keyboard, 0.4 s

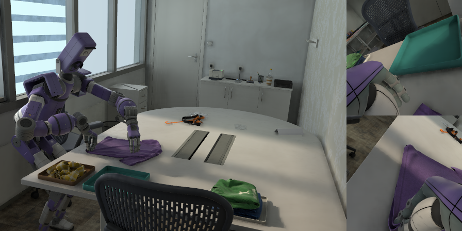R -465 753 1965, -4 100 -8, 48 9 87, 0, tips 13 45 125, 23 51 126, 3 47 125, -13 47 122. L -193 699 1842, 3 100 -8, -33 9 94, 28, tips 15 -25 124, 21 -69 126, 4 -69 125, -12 -69 122. Base. Camera 782, 1 26 97, 100 -6 0

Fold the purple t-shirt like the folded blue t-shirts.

L> a1 f8 s8 e1 z5 thumb 0 3 0 index 0 -2 -1 middle 0 -2 0 ring 0 -2 0
